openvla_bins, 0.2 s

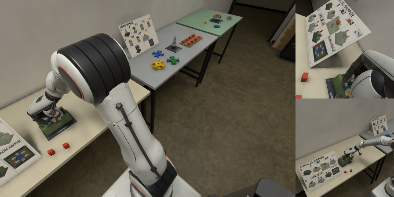R -502 124 734, -6 66 75, -99 3 -11, 20, tips 21 38 176, 22 96 178, 9 62 101, -14 58 90, -30 55 82. Base. Camera 756, 0 -67 -74

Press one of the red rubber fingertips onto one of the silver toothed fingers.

146 157 116 130 106 96 37 128 128 128 128 128 128 128 128 129 128 128 129 128 128 129 128 128 128
